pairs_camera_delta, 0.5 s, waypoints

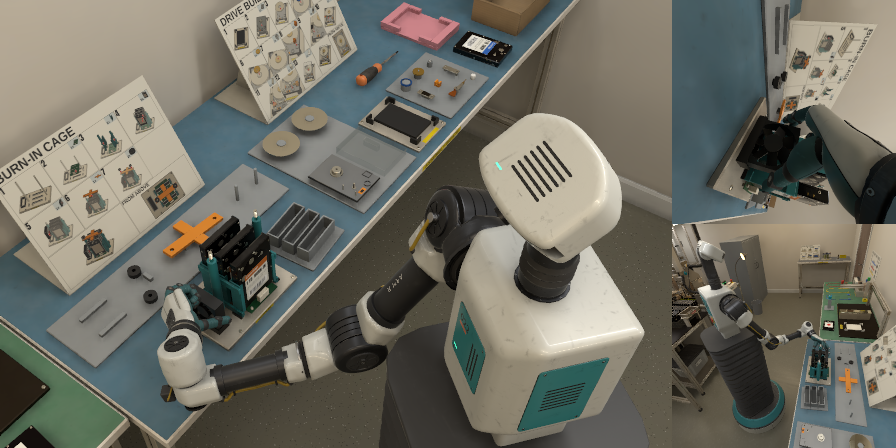R -266 165 1497, 47 -18 87, -82 -46 35, 96, tips 15 -9 124, 23 103 125, 6 103 125, -10 40 66, -22 39 59. Base. Camera 2154, 1 -67 -74

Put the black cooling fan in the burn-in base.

position x=-1 y=-11 z=-9 rotation rx=-20.8 ry=-9.1 rz=+7.0 thumb thumb_x=+0 thumb_y=+0 thumb_z=+0 index index_x=+0 index_y=+0 index_z=+0 middle middle_x=+0 middle_y=+0 middle_z=+0 ring ring_x=+0 ring_y=+0 ring_z=+0 little little_x=+0 little_y=+0 little_z=+0 | base forward=+0 left=+0 turn_left=+0.0
